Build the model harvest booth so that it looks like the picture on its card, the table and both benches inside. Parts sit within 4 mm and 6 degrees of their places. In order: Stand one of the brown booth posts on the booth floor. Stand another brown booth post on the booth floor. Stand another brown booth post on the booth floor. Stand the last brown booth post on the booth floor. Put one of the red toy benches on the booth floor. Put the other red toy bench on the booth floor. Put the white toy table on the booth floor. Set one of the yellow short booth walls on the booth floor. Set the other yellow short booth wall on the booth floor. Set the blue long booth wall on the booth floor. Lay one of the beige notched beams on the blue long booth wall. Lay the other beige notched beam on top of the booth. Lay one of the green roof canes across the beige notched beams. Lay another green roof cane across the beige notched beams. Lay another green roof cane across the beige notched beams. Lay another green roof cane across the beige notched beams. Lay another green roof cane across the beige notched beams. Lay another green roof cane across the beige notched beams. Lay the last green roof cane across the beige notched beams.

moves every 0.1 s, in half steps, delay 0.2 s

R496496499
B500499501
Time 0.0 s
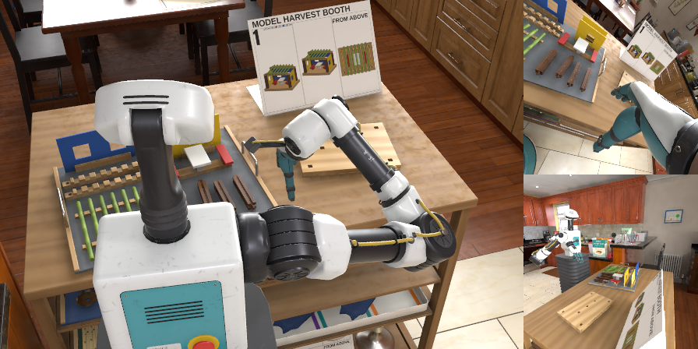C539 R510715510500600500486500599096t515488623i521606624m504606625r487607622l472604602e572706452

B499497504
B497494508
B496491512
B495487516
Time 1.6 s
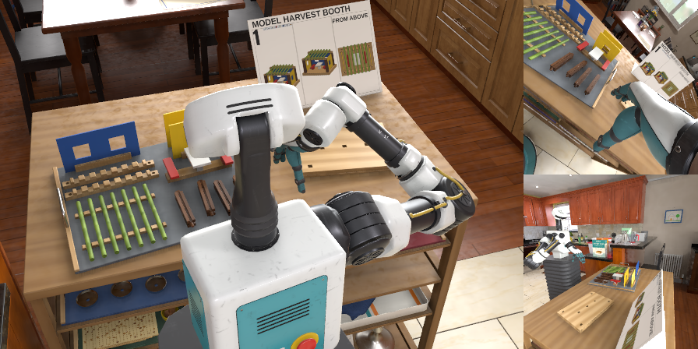C539 R512715516500600500456500590096t515488623i521606624m504606625r487607622l472604602e590706480

B484458554
B484458555
B484457557
B484456557
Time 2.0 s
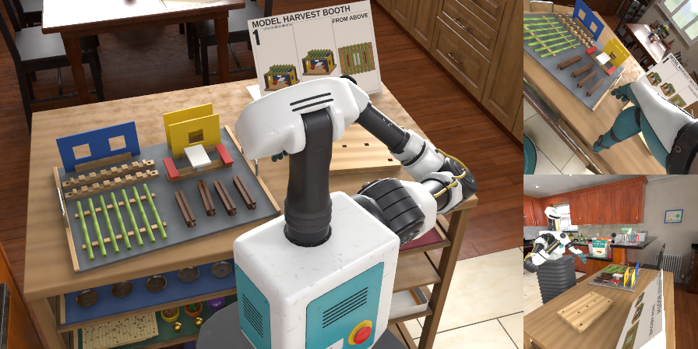C539 R513715519500600500441500581096t515488623i521606624m504606625r487607622l472604602e595706497

B483456557
B483456557
B484456557
B484456557
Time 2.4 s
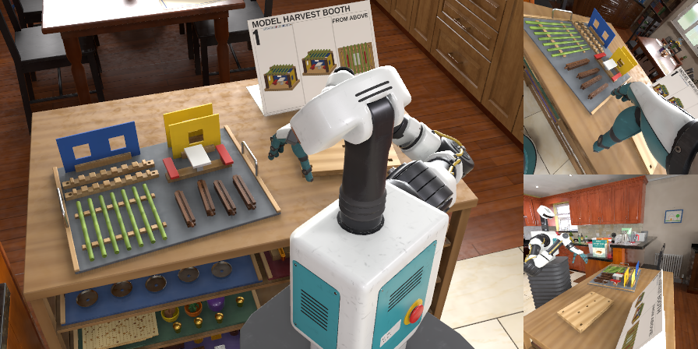C539 R512715523500600500427500568096t515488623i521606624m504606625r487607622l472604602e597706515

B484457556
B484459554
B485460553
B485461551
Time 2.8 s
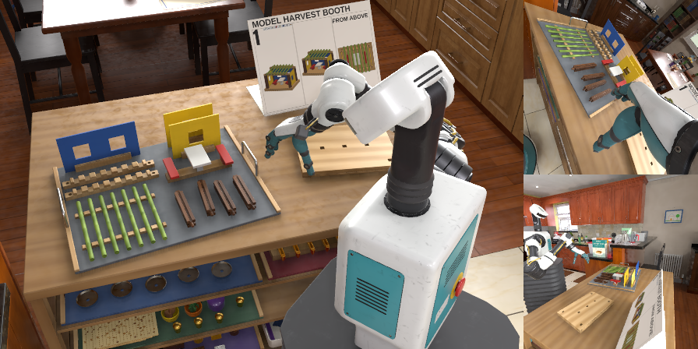C539 R512715526500600500417500556096t515488623i521606624m504606625r487607622l472604602e597707533

B485462549
B486464547
B487466545
B488468542
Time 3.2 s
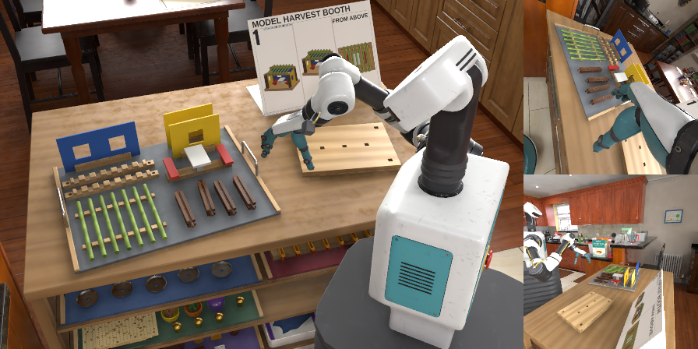C539 R510715529500600500409500541096t515488623i521606624m504606625r487607622l472604602e593707548

B489471538
B489472536
B490475532
B491478529
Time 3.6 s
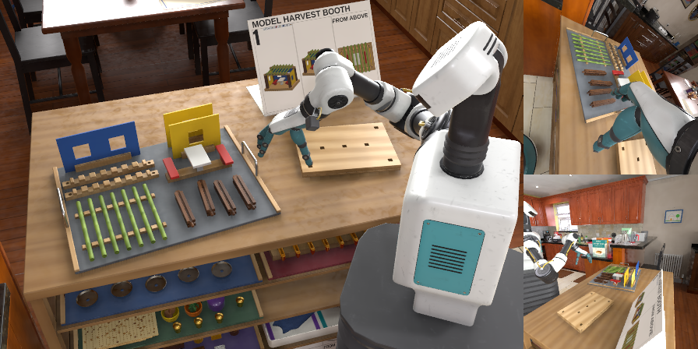C539 R509715531500600500405500532096t515488623i521606624m504606625r487607622l472604602e589707560

B492481525
B493484522
B495487517
B496490514
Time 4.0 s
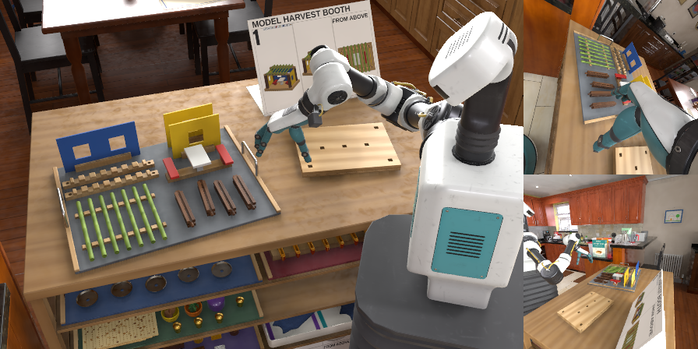C539 R509715533500600500403500524096t515488623i521606624m504606625r487607622l472604602e586707568

B497493510
B498496505
hold
hold
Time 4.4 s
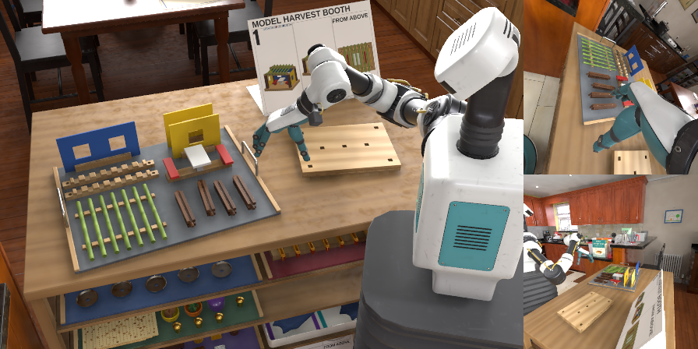C539 R508715533500600500402500521096t515488623i521606624m504606625r487607622l472604602e584707571

hold
hold
hold
hold
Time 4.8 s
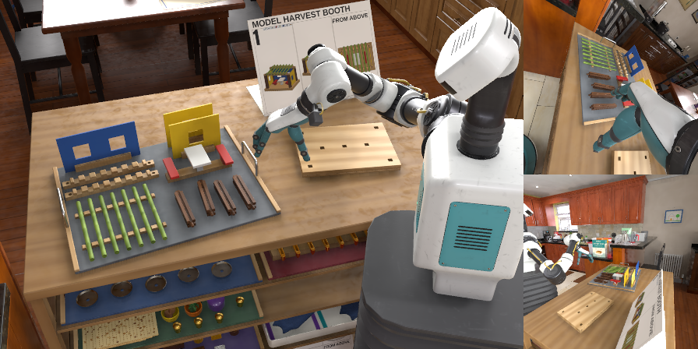C539 R508715533500600500402500521096t515488623i521606624m504606625r487607622l472604602e584707571

hold
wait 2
R498498493497500500500
R497498488492502501500
R497498485487504500500
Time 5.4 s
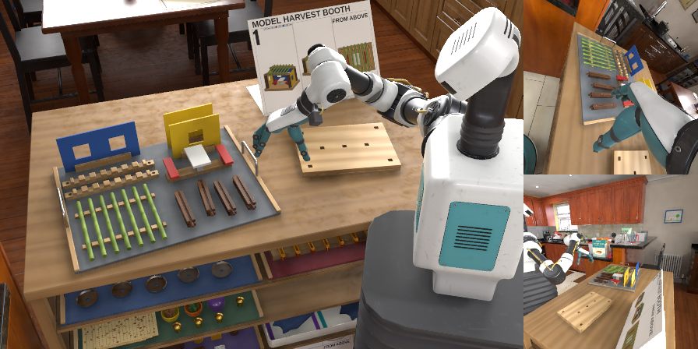C539 R508715533500600499402500521096t515488623i521606624m504606625r487607622l472604602e584707571

R495500481484506500500
R493500474479506501500
R492498468474508500500
R491498467469510501500
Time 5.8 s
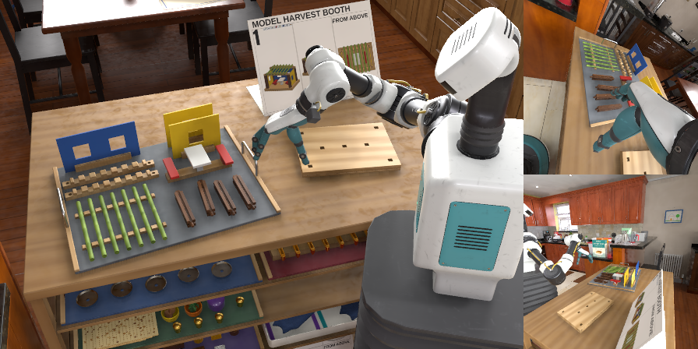C539 R507716528499599485403503525096t515488623i521606624m504606625r487607622l472604602e584708570

R490496464463512498500
R490494461458514497500
R489490456454516497500
R489488456451518494500
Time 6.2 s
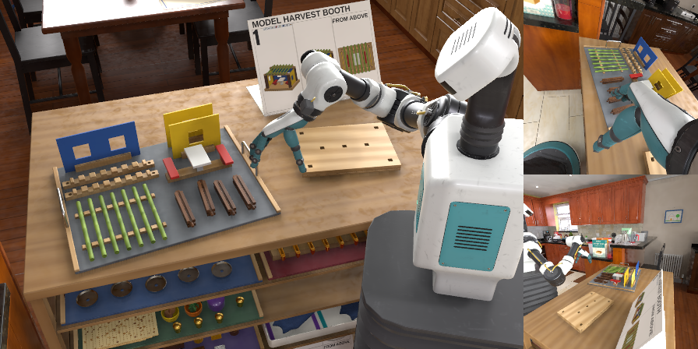C539 R505715521498592462406511531096t515488623i521606624m504606625r487607622l472604602e584711569

R487482456445520492500
R485478458440522488500
R483474461437524486500
R479470465433526485500
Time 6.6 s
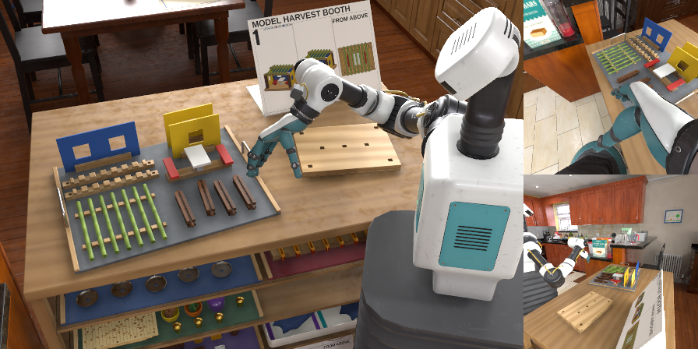C539 R501710509494566425413534537096t515488623i521606624m504606625r487607622l472604602e584714567

R478466473429528479500
R476462478425530476500
R473458489420530472500
R470456499418530468500
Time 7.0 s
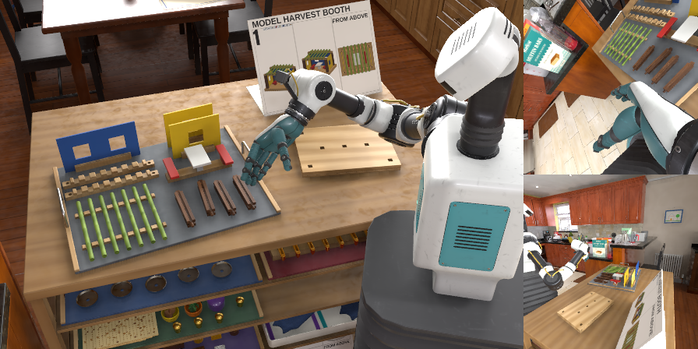C539 R497703504484527405426561530096t515488623i521606624m504606625r487607622l472604602e585719564

R464456510413530464500
R460456522408530462500
R455456533400530461500
R451454548393530461500
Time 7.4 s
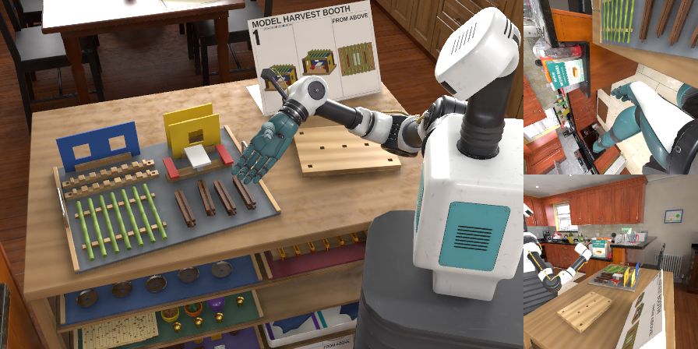C539 R489692507462472412449586495096t515488623i521606624m504606625r487607622l472604602e586725559

R446456564385528462500
R442462579374526466500
R441474593365524467500
R443498600363518470500
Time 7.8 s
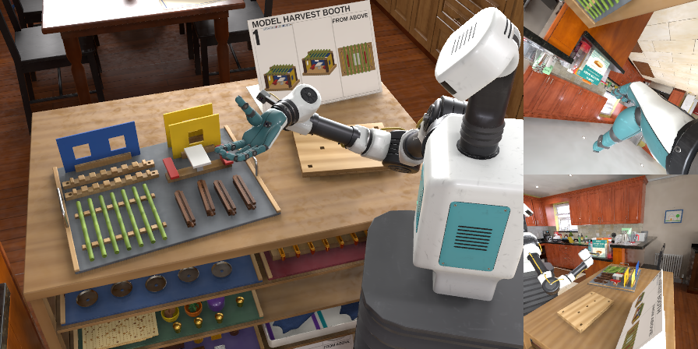C539 R474681526432431477465559427096t515488623i521606624m504606625r487607622l472604602e585734550

R446528603359514472500
R448560597357510470500
R451592581356508469500
R454620561356506472500
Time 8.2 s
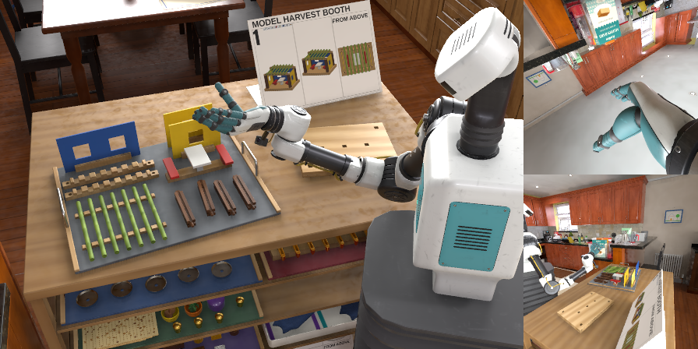C539 R464688548420455540463485408096t515488623i521606624m504606625r487607622l472604602e581743535

R458638533359504474500
R461644507372506474500
R465632490390510474500
R471608479416512471500
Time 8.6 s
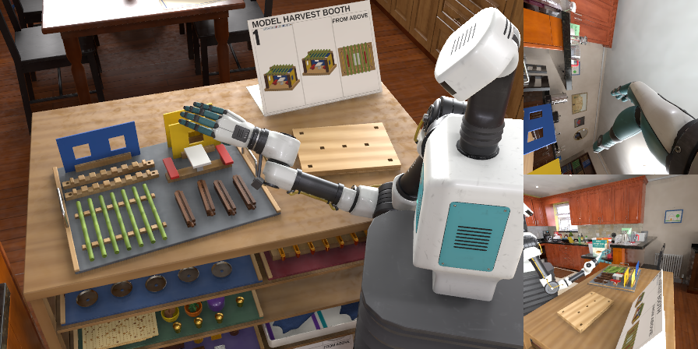C539 R453724558421533551448420471096t515488623i521606624m504606625r487607622l472604602e576749517

R473584476439512467500
R476560478463510466500
R478540483480506464500
R483526483492500463500
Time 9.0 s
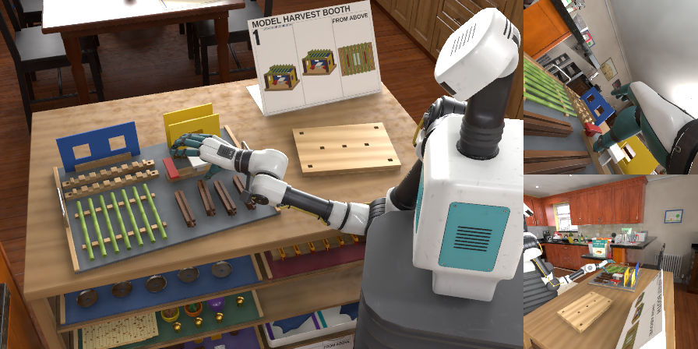C539 R448741553434565537432427505096t515488623i521606624m504606625r487607622l472604602e568749507

R487516482498494465500
R490510477500492464500
R493504474502488466500
R495500471501484467500
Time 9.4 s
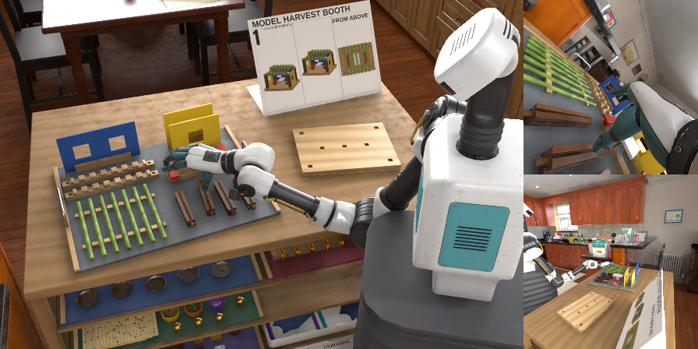C539 R445748549456583533413451505096t515488623i521606624m504606625r487607622l472604602e558746505

R498498468501482470500
R499496466501482473500
R502494466500480474500
R503492467502480476500
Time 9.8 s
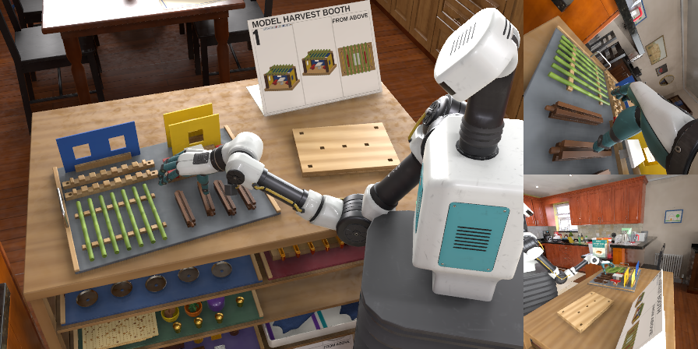C539 R445749543469591529405469494096t515488623i521606624m504606625r487607622l472604602e550741504

R505488468502480478500
R507488469501480480500
R508488471501480483500
R508486473501482486500
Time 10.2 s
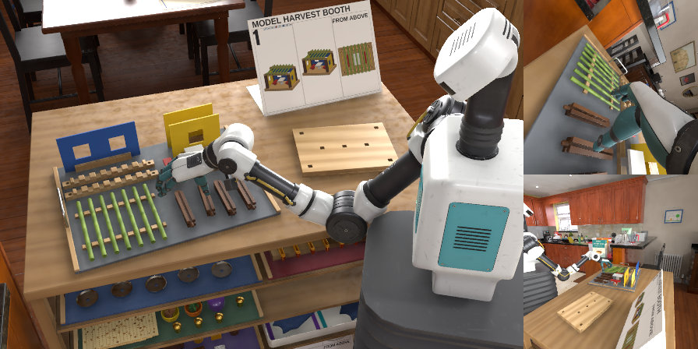C539 R446747536480595526403486479096t515488623i521606624m504606625r487607622l472604602e544738503

R507486475500484487500
R506486479499486489500
R507488482500486490500
R506490487501488493500
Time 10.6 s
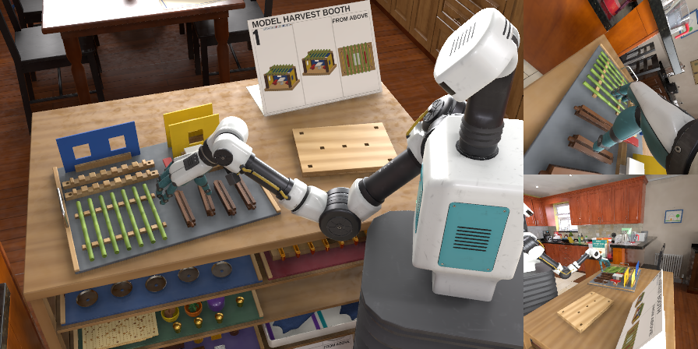C539 R448746531487596524406495467096t515488623i521606624m504606625r487607622l472604602e541735502

R506492487501492496500
R505492491501494496500
hold
hold
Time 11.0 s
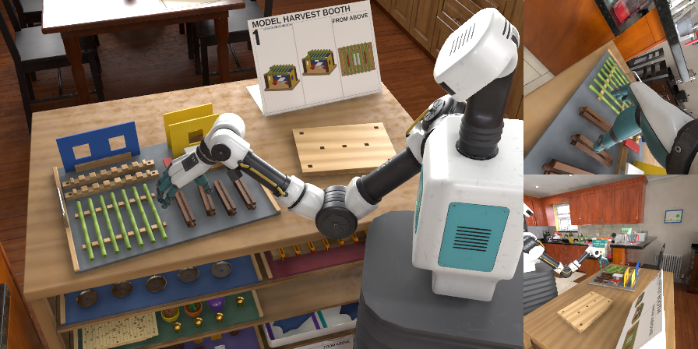C539 R449744529489597524408500461096t515488623i521606624m504606625r487607622l472604602e539733502

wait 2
R502496497
R502494494
R502494494
hold
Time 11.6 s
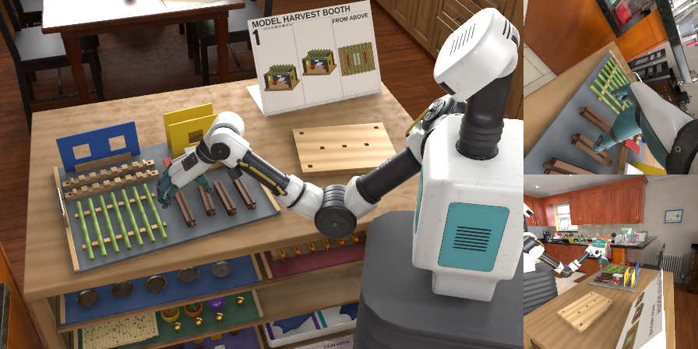C539 R449744529490597524408500461096t515488623i521606624m504606625r487607622l472604602e539733502

hold
R500502503t500504501i500496501m500495500r500495500l500497502
R498508509t500505501i500498501m500499500r500494500l500496502
R494518513500502500500t500517504i500492503m500495501r500494500l500496502
R491526518t500511500i500489500m500490500r500492500l500494503
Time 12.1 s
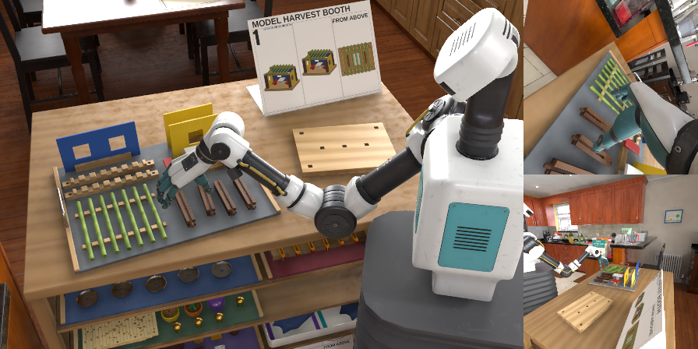C539 R449745529490597524408500461096t515490624i521603625m504604625r488604622l472603603e539733503

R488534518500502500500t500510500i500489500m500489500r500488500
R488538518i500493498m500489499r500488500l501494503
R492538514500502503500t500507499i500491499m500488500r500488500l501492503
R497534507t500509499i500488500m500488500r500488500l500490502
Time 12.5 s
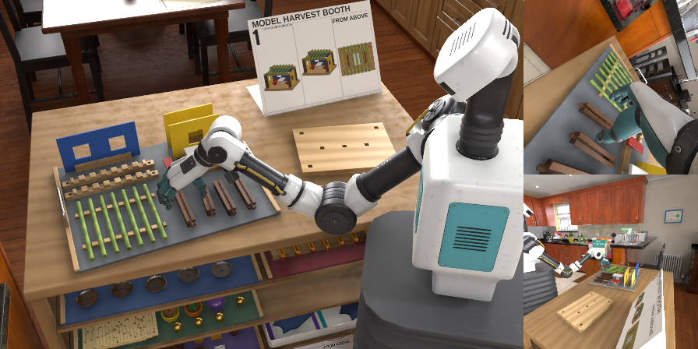C539 R446752534491597524408500462073t515504625i521591626m504594625r488592622l472596606e540733506

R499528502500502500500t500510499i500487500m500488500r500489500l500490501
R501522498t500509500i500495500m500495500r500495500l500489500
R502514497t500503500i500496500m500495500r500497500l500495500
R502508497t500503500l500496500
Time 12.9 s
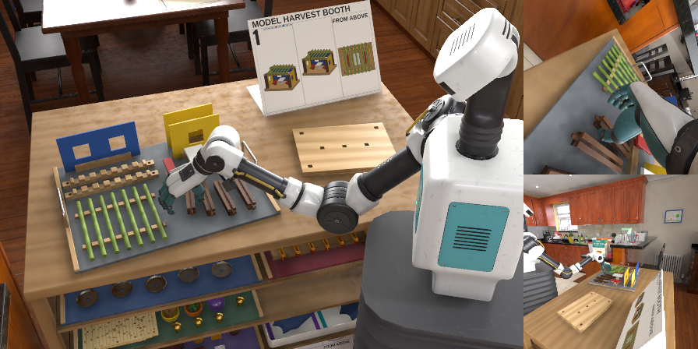C539 R445760535490597523407500463048t515515624i521577625m504578625r488577622l473582609e541735506

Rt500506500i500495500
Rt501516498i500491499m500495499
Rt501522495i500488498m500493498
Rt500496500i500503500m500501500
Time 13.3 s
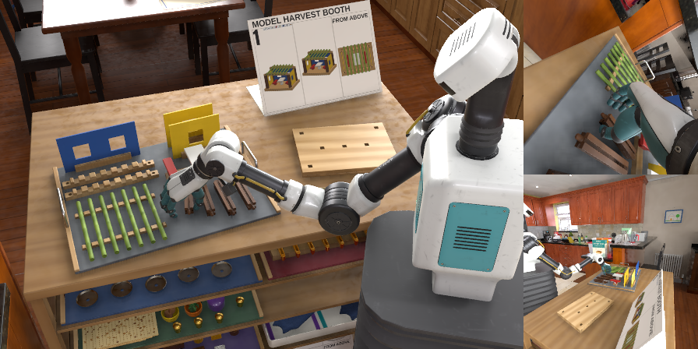C539 R445761535490597524407499463040t515520624i521575625m504576625r488576622l472578609e542735506

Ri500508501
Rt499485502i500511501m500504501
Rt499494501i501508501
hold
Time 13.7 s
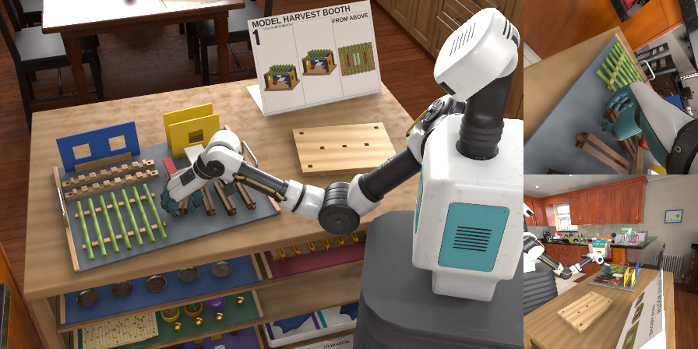C539 R445761535490597524407500463037t515522624i521573625m504575625r488576622l472578609e542735506

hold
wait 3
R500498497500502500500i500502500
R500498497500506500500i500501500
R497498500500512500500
